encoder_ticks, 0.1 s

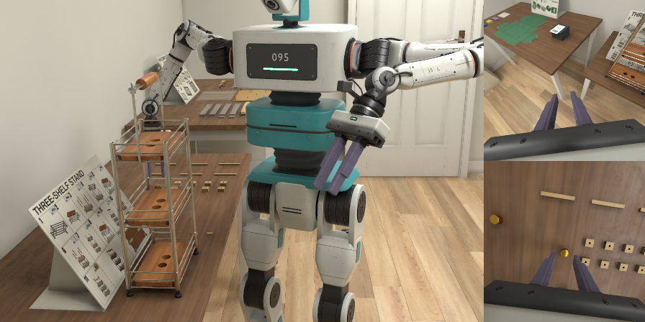R joints 74 136 -137 94 -74 32 -76, -83 -611 64, 1 0 -100, -34 94 0, 44. L joints 116 77 -120 133 68 -48 37, 472 233 321, 57 -29 -77, -46 -89 0, 32. Torso joints 405. Base. Camera 1500 557 729, -85 -43 -31, -44 90 -4
2892,3599,487,3118,1202,2415,1179,44,3367,2920,680,3556,2820,1502,2473,32,405,0,0,2048

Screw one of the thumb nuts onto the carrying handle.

2922,3578,448,3097,1196,2395,1188,40,3367,2920,680,3556,2820,1502,2473,32,405,0,0,2048
